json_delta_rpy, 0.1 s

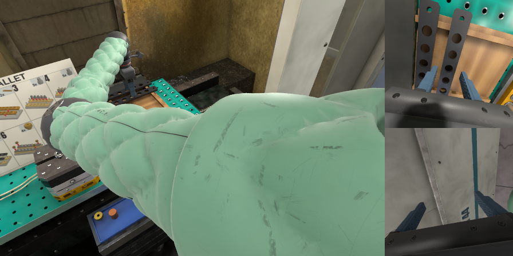R 240 -276 724, 81 8 -58, -57 -10 -81, 110. L 996 226 1010, 0 0 -100, -100 -9 0, 50. Base. Camera 135 370 1568, 64 -32 -70, -49 -87 -4

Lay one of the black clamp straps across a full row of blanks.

{"left": {"position": {"x": -0.1, "y": 0.4, "z": -2.3}}}
